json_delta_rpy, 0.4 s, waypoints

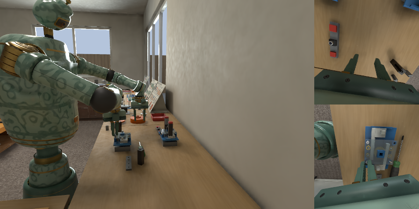R 339 4 872, 0 0 -100, 95 31 0, 8. L 471 267 874, 0 0 -100, -100 -5 0, 48. Base. Camera 455 -958 1216, 11 97 -20, 99 -11 1

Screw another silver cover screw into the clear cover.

{"right": {"position": {"x": -0.7, "y": 1.0, "z": -0.9}, "rotation": {"roll": 0.0, "pitch": 0.0, "yaw": -0.1}, "grip": 0.00}, "left": {"position": {"x": 0.1, "y": -0.1, "z": 0.0}}, "base": {"forward": 0.1, "left": 0.0, "turn_left": 0.0}}
